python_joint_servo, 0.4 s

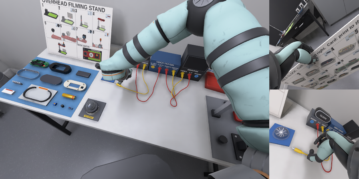R joints 116 29 -119 98 -128 84 -51, 530 -78 854, 10 11 -99, 59 -81 -3, 12, tips 14 22 90, 14 57 92, 5 36 62. L joints -67 15 47 106 55 -47 56, -127 632 767, -1 -1 -100, -1 -100 1, 0, tips 11 -38 103, 18 -48 105, 2 -49 105. Torso joints 208. Base. Head -14 46. Camera 154 -18 1318, 55 -17 -82, -24 -97 4
right.servo_j([2.023, 0.513, -2.077, 1.704, -2.238, 1.459, -0.894])
right.gripper.move(0.012)
right.move_thumb(0.014, 0.022, 0.090)
right.move_index(0.014, 0.057, 0.092)
right.move_middle(0.005, 0.036, 0.062)
left.servo_j([-1.161, 0.270, 0.829, 1.856, 0.966, -0.818, 0.970])
left.gripper.move(0.000)
left.move_thumb(0.011, -0.038, 0.103)
left.move_index(0.018, -0.048, 0.105)
left.move_middle(0.002, -0.049, 0.105)
torso.move(0.208)
base.move(0.000, 0.000, 0.000)
head.move(-0.250, 0.798)

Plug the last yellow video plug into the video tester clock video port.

right.servo_j([1.991, 0.446, -2.103, 1.676, -2.340, 1.372, -0.915])
right.move_thumb(0.014, 0.021, 0.091)
right.move_index(0.014, 0.057, 0.091)
left.servo_j([-1.164, 0.269, 0.830, 1.859, 0.967, -0.818, 0.971])
left.move_thumb(0.015, -0.063, 0.090)
left.move_index(0.017, -0.032, 0.097)
left.move_middle(0.004, -0.040, 0.101)
